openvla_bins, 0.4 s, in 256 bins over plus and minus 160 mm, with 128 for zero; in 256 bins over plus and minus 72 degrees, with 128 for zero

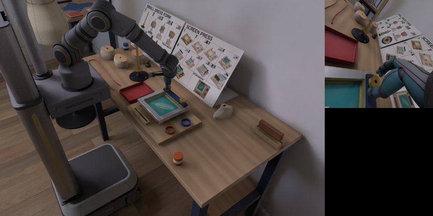R 27 -109 1191, 1 76 65, 8 -64 76, 42, tips 13 12 104, 17 67 105, 4 67 106. Base. Camera 762, 0 -77 -64

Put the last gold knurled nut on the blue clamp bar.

128 128 127 128 67 76 85 128 131 128 128 123 128 128 124 128 128 128 128
